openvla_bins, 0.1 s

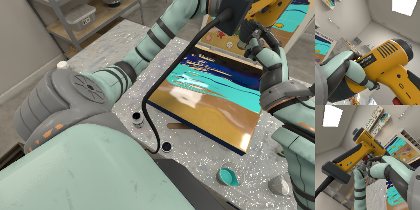R 153 -124 292, -76 -60 25, 65 -65 40, 0, tips 27 65 79, 24 92 102, 5 34 54. L 256 -228 330, 51 64 -58, -84 51 -17, 64, tips 9 -1 105, 16 -79 107, 2 -75 107. Base. Head 48 55. Camera 669, -4 -54 -84

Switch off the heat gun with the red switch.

126 126 128 128 128 128 0 128 128 128 128 128 128 128 128 128 128 128 128 128 128 128 155 128 128 128 128 128 128 128 128 128 128 128 128 128 128
